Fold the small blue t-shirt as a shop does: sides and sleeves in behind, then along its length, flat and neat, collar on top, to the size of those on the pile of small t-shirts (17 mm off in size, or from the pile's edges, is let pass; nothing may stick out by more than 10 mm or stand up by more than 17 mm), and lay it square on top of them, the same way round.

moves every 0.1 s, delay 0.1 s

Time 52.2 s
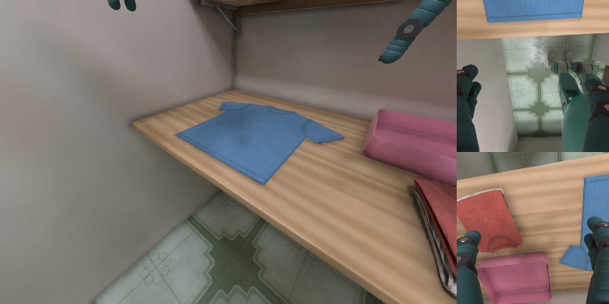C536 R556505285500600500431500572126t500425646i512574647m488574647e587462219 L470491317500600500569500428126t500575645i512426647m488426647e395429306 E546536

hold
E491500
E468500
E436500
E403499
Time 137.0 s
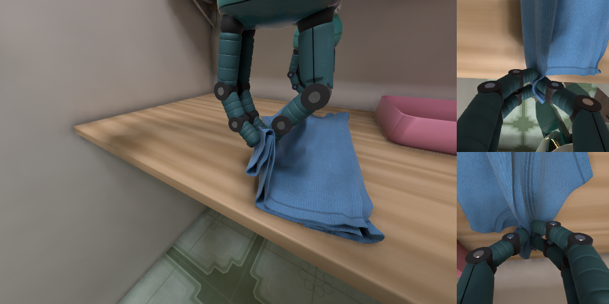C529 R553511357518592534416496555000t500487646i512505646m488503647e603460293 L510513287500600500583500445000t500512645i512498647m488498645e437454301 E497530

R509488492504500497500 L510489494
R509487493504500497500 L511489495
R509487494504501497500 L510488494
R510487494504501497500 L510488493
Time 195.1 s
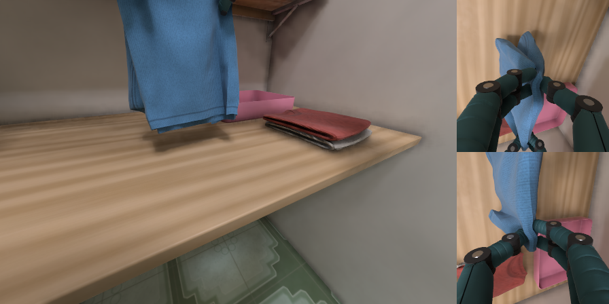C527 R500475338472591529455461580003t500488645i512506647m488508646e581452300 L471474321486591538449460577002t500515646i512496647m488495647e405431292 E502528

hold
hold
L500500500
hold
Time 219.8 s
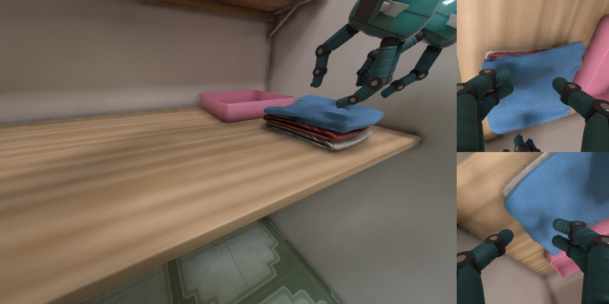C527 R586509345471590533404471496048t500467646i512532647m488532646e633467259 L552509330484590540448458575049t500533645i512468646m488468647e487451294 E502528

R501502495495516507500 L507503492
R501502495496516507500 L506502492502500501500
R501503495496516507500 L505502492
R502503495495516507500 L505503493501501501500
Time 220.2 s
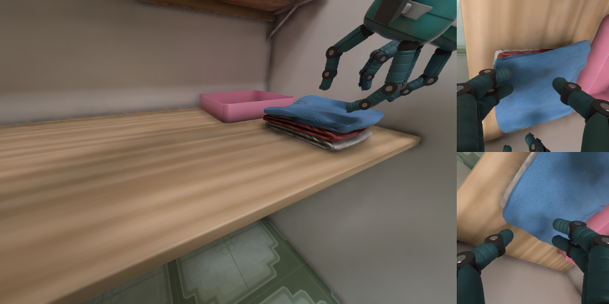C527 R586510343469589534410461521048t500467646i512532647m488532646e634466256 L555510326483589542449456574049t500533645i512468646m488468647e491451292 E502528

R501503496495516507500 L505503494501501501500
R500505496496516507500 L505503494
R501505496496516507500 L505503495502500500500
R502504496496516507500 L504503495
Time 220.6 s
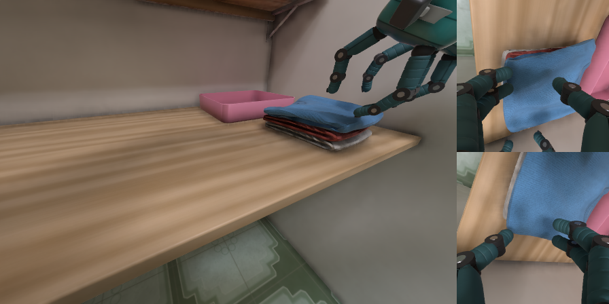C527 R587511341469588535423455545048t500467646i512532647m488532646e636465253 L557511324482588543450454574049t500533645i512468646m488468647e493452290 E502528

R501504497495515507500 L504504495501500501500
R500503497495515507500 L504504496501500501500
R500504497495516507500 L503504498501500501500
R501504498496516507500 L502504498502500501500
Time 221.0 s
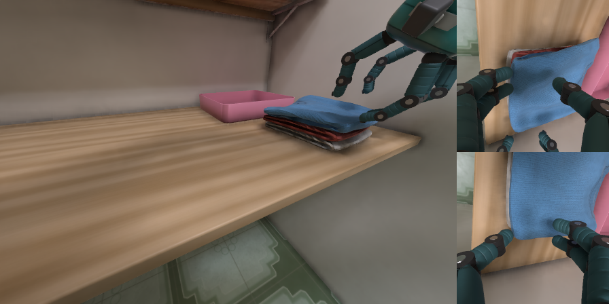C527 R587513339468587537441451565048t500467646i512532647m488532646e637464250 L558513322481587545451452572049t500533645i512468646m488468647e495453289 E502528

R501504500496515507500 L501505498
R500505500497510505500 L500505499
R499506500 L500506500
R499508500 L499508501
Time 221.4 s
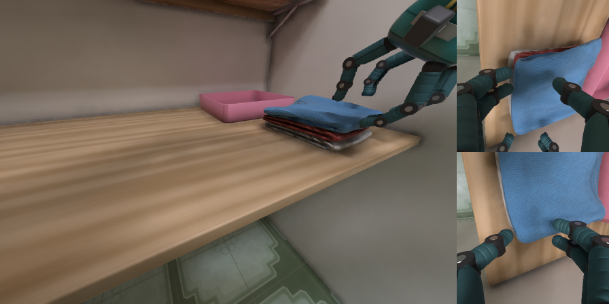C527 R587515339467586538459451576048t500467646i512532647m488532646e637464249 L559515322481586547451450572049t500533645i512468646m488468647e496454288 E502528

R499509500 L499510501
R499510500 L499511500
R500511501e500501500 L499511500
R500512501 L499511501
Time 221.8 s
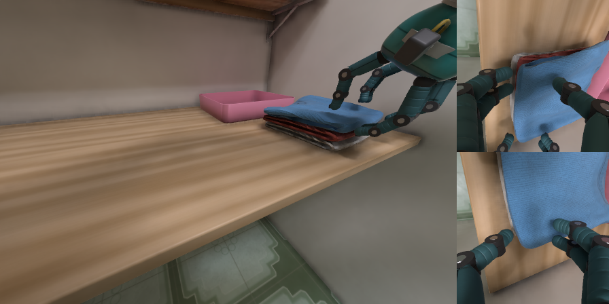C527 R587519339467586538458450576048t500467646i512532647m488532646e637466249 L558519322481586546451450572049t500533645i512468646m488468647e496456288 E502528

R500511501 L500511501
R500508500
hold
L500500500
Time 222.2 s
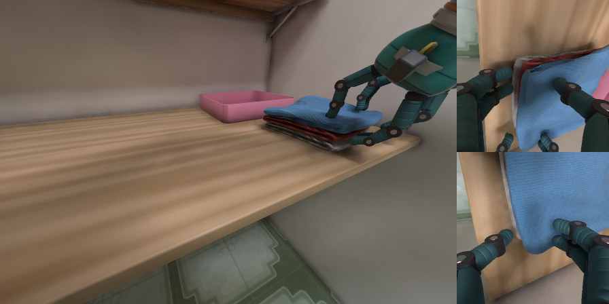C527 R587523340467586538458450576048t500467646i512532647m488532646e637467250 L558523322481586546451451572049t500533645i512468646m488468647e497459288 E502528

hold
R499500500t500504500i500496500m500496500 L500500501t500496500i500504500m500505500
R499499502t500505500i500495500m500495500 L499500502t500495500
R498499504t500505500i500495500 L498501503t500495500i500505500m500505500
R498499504t500505500i500495500m500495500 L497501504t500495500i500504500m500505500
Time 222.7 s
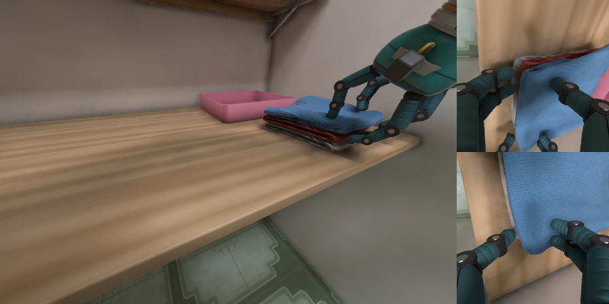C527 R586523340467586538458450576042t500470646i512529647m488528646e637467250 L558523323481586546451451572042t500530645i512471646m488471647e496459288 E502528

R498499503t500505500i500495500m500495500 L497501504t500495500i500504500m500505500
R499499502t500505500i500495500 L498500503t500495500i500504500m500505500
Rt500505500i500495500m500495500 L499500501t500495500i500504500m500505500
Rt500505500i500495500m500495500 Lt500495500i500504500m500502500
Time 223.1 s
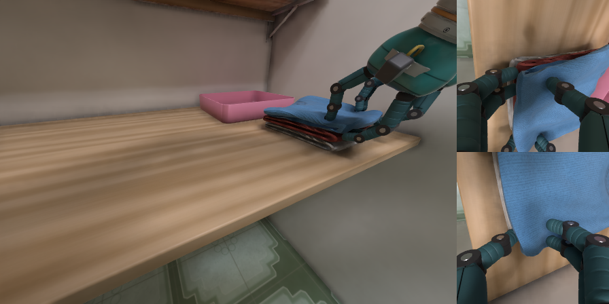C527 R586523341467586538458451576031t500476646i512524647m488524646e636468251 L557523324481586546451451572032t500524645i512475646m488476647e495459289 E502528

Rt500505500i500495500 Lt500495500i500504500m500500499
Rt500505500i500495500m500495500 Lt500495500i500504500
Rt500505500i500495500m500495500 Lt500495500i500504500
Rt500505500i500495500m500495500 Lt500495500i500504500
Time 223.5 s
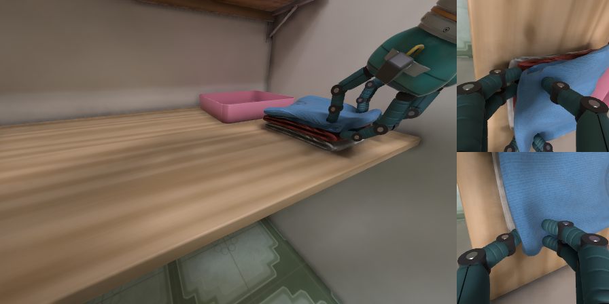C527 R586523341467586538458450576018t500482646i512517647m488518647e636468251 L557523324481586546451451572023t500518645i512479646m488477646e495459289 E502528

Rt500505500i500495500m500495500 Lt500495500i500499500
Rt500505500i500495500m500495500 Lt500495500m500499501
Rt500505500i500495500m500494500 Lt500495500
Rt500506500i500494500m500494500 Lt500495500
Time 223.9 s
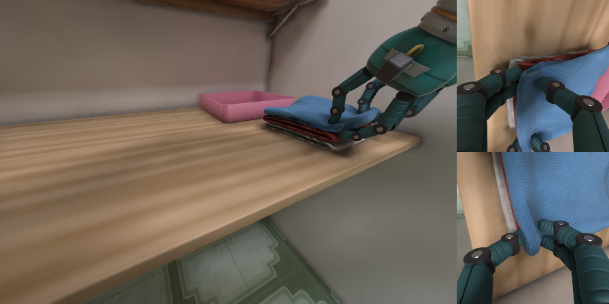C527 R586523341467586538458450576010t500487646i512513647m488515647e636468251 L557523324481586546451451572019t500513646i512479646m488476646e495459289 E502528

Rt500506499i500494499m500493499 Lt500494500
Rt500507499i500493499m500492499 Lt500494500
Rt500503499i500492499m500492499 Lt500494499
Rt500502499m500492499 Lt500493499
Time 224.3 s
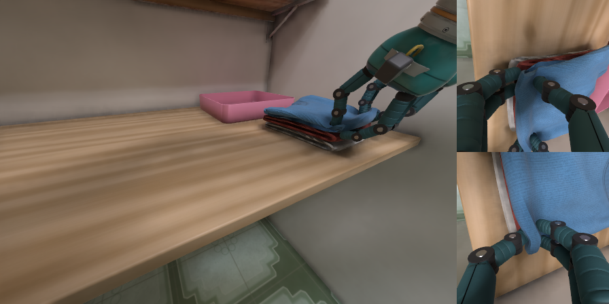C527 R586522341467586538458450576006t500488647i512510648m488511649e636468251 L557523324481586547451450572013t500507646i512478646m488475647e495459289 E502528

Rt500507497i500494497m500493497 Lt500497499i500501500m500502500
R500499500t500512496i500492496m500491496 L500498500t500494497i500504499m500505499
R500495501t500516494i500490495m500489495 L500494501t500491495i500508498m500509498
R499492501t500515494 L500491501t500490495i500508498m500509498
R498490502 L500490502m500507498
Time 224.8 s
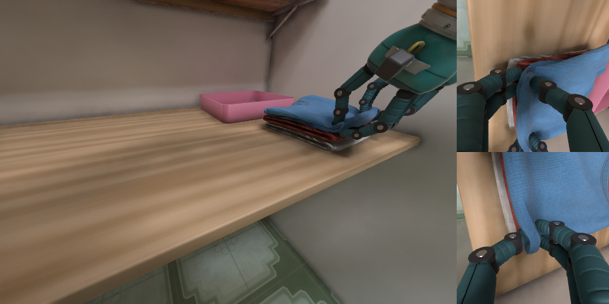C527 R586522341467586538458450576004t500490647i512510648m488511648e636468251 L557522324481586546451450572007t500503645i512481646m488479646e495458289 E502528

R497489502 L499489502
R497488503 L498487502
R497488504 L498487503t500492497i500506499
R497489504 L499487504
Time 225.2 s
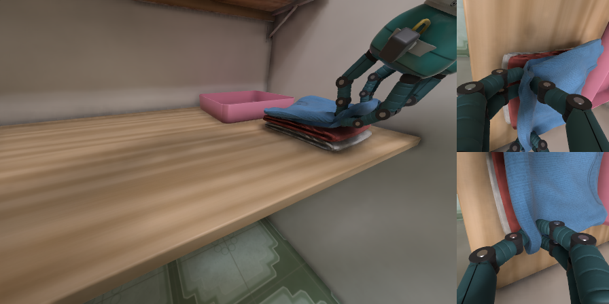C527 R585516343467586538458450576003t500490647i512510648m488511648e636467253 L556517325481586546451451572004t500502644i512482646m488481646e494455290 E502528

R497491504 L499489504
R497492504 L499492502t500492496i500507498m500506498
R498495503 L499495501
hold
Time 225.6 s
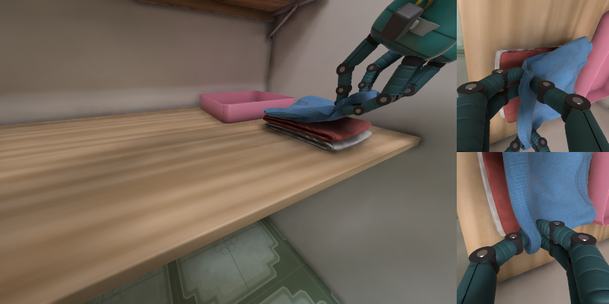C527 R583513344467586538458451576003t500490647i512510648m488511648e635467255 L556513326481586546451451572004t500502645i512482646m488481646e494453290 E502528

hold
R499496502 L499496502
R498491504501500500500 L497492504501500501500
R497488506 L496490506
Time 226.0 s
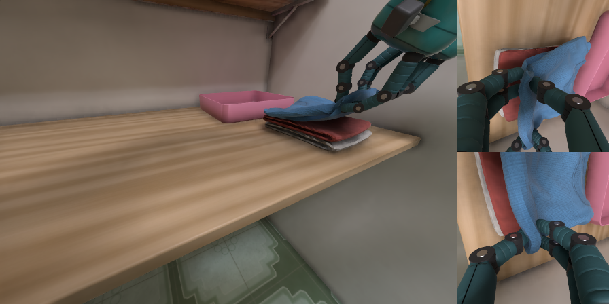C527 R583512345467586538458450576003t500490647i512510648m488511648e635467255 L556511327481586546451450572004t500502645i512482646m488481646e493452290 E502528

R497488507 L496489507
R496488507 L495488508
R496487507501500501500 L495487508
R496485507 L495486507501500501500
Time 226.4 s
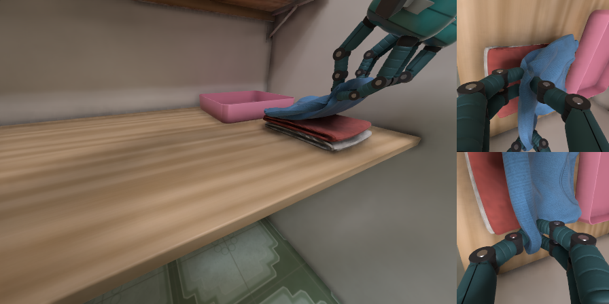C527 R581506348467586539458450576003t500490647i512510648m488511648e633466259 L553506330480586547451450571004t500502645i512482646m488481646e492449291 E502528

R495484507 L495485507
R495484507 L494484508
R495484507501501500500 L494484509501500500500
R495483507 L494483508
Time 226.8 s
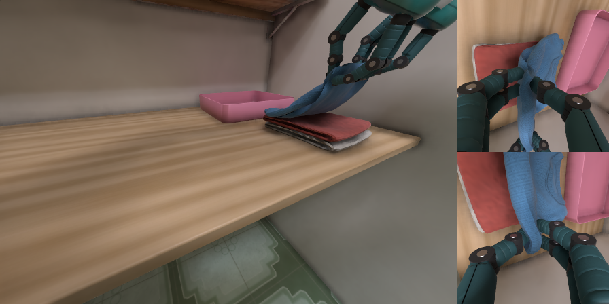C527 R580500351466585540459449575003t500490647i512510648m488511648e631466262 L551500333479585548452448571004t500502645i512482646m488481646e490446291 E502528

R495483506501500501500 L493482507
R495481506 L493480508501500501500
R495479507501500500500 L493480508
R494477508 L493477509
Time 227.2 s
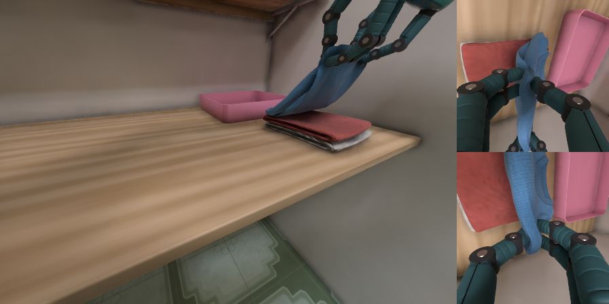C527 R577491354466585541460447575003t500490647i512510648m488511648e628464267 L548491337479584549452447570004t500502645i512482646m488481646e488441292 E502528

R492475509501501501500 L492474509501500500500
R492473508 L491472508501500501500
R491473507 L490472507501500501500
R491475507501500500500 L491474507501501501500
